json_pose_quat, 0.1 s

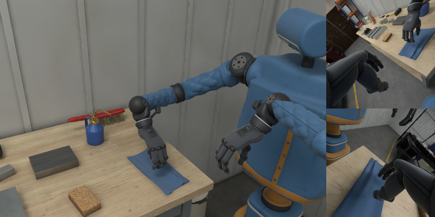R 455 -254 52, 0 0 -100, -2 100 0, 44, tips 16 17 123, 26 77 125, 6 77 124, -15 77 121. L 360 27 189, 0 0 -100, -96 28 0, 44, tips 16 -16 123, 26 -77 125, 6 -77 125, -15 -78 121. Camera 951 518 742, -50 -74 -45, -84 54 3
{"right": {"position": [0.455, -0.254, 0.052], "rotation": [0.001, 0.012, -1.000, -0.002], "gripper": 0.044, "thumb": [0.016, 0.017, 0.123], "index": [0.026, 0.077, 0.125], "middle": [0.006, 0.077, 0.124], "ring": [-0.015, 0.077, 0.121]}, "left": {"position": [0.360, 0.027, 0.189], "rotation": [0.000, -0.600, 0.800, -0.002], "gripper": 0.044, "thumb": [0.016, -0.016, 0.123], "index": [0.026, -0.077, 0.125], "middle": [0.006, -0.077, 0.125], "ring": [-0.015, -0.078, 0.121]}}

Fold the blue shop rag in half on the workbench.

{"right": {"position": [0.452, -0.265, 0.056], "rotation": [0.001, -0.045, -0.999, -0.003], "gripper": 0.040, "thumb": [0.017, 0.022, 0.123], "index": [0.026, 0.075, 0.125], "middle": [0.006, 0.076, 0.124]}, "left": {"position": [0.364, -0.002, 0.169], "rotation": [0.000, -0.620, 0.784, -0.001], "gripper": 0.038, "thumb": [0.017, -0.021, 0.123], "index": [0.026, -0.074, 0.125], "middle": [0.006, -0.075, 0.125], "ring": [-0.015, -0.076, 0.121]}}
